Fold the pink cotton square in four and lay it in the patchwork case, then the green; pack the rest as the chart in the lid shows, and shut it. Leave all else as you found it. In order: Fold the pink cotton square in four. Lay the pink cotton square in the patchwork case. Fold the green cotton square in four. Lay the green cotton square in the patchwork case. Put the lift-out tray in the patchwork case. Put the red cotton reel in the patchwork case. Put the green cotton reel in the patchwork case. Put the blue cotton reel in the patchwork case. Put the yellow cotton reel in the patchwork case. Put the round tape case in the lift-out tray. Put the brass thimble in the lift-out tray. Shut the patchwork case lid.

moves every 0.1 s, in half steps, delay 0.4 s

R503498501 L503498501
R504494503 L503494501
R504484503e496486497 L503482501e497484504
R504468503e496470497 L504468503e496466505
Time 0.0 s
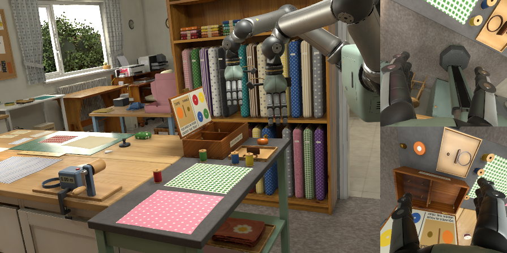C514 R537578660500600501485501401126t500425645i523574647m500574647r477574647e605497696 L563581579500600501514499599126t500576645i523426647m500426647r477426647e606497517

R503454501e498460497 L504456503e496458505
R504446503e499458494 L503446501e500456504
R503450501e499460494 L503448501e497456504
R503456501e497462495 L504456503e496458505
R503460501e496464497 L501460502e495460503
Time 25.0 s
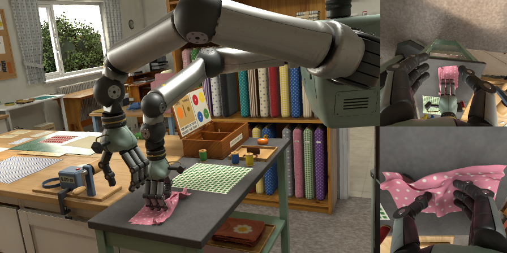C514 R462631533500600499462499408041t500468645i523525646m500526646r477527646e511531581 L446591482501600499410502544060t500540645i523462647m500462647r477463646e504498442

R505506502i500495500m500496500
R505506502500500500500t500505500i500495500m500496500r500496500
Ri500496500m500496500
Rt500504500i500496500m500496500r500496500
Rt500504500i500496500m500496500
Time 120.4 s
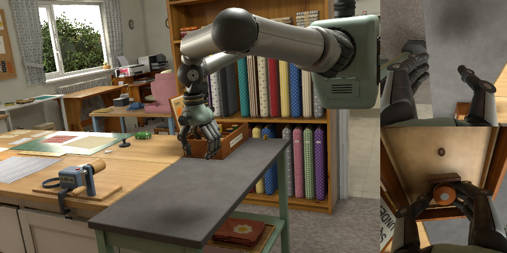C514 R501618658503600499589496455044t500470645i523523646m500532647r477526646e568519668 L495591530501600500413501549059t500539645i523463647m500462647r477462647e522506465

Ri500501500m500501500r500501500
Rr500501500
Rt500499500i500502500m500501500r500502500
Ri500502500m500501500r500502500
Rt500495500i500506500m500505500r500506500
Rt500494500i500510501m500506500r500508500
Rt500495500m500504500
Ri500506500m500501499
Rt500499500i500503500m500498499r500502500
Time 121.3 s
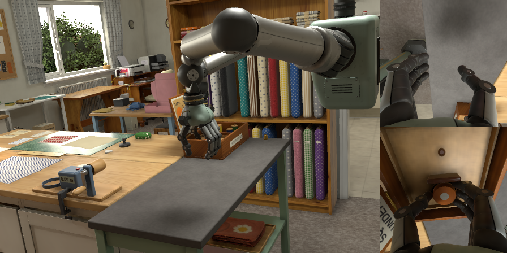C514 R501618658503600499589496455050t500467645i523526646m500534647r477529646e568519668 L495591530501600500413501549059t500539645i523463647m500462647r477462647e522506465

hold
R504486500m500499500
R505462502
R526448513t500504500i500496500m500497500r500497500
R560450530t500507500i500493500m500493500r500493500e544456551
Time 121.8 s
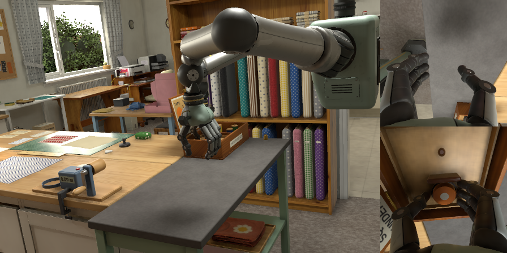C514 R501618658503600499589496455056t500463645i523535647m500537646r477535646e568519668 L495591530501600500413501549059t500539645i523463647m500462647r477462647e522506465

R585462546t500510500i500490500m500491500r500490500
R603480557t500505500i500495500m500490500r500494500
R611494559t500505500i500495500m500495500r500495500
R608498559498500497500t500505500i500496500m500496500r500496500
R608498559t500504499i500498500m500499500r500499500
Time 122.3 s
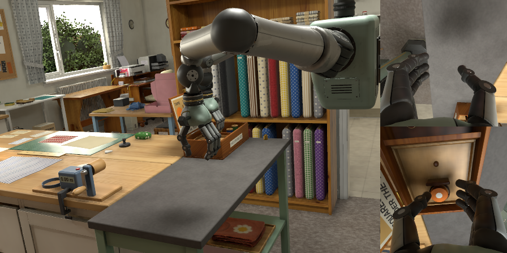C514 R512608664503600499589497455045t500468645i523529647m500531646r477530646e579510680 L495592530501600500413501549059t500539645i523463647m500462647r477462647e522506465

R610496558t500501500i500499500
R611496559t500502500i500499500m500499500r500499500e602498546
R611498559t500506498i500497499m500497499r500497499e605502540
R606498558499502498500t500501500i500499500m500500501r500500501e600506531
R598498553m500500501r500500501e592508522
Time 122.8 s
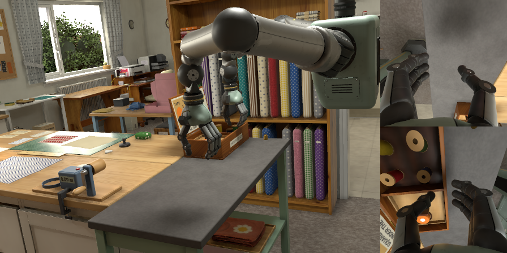C514 R541607680504600498589496455033t500474645i523524647m500525646r477525646e605508699 L495591530501600500413501549059t500539645i523463647m500462647r477462647e522506465

R579498543499500498500
R557498528m500499500r500499500
R532498516
R512498505
hold
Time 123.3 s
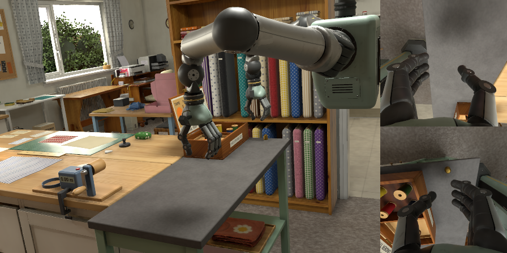C514 R568606696504600497589495454031t500475645i523523647m500524647r477524647e633510708 L495591530501600499413501549059t500539645i523463647m500462647r477462647e522506465

hold
hold
hold
R502522499
R502546499
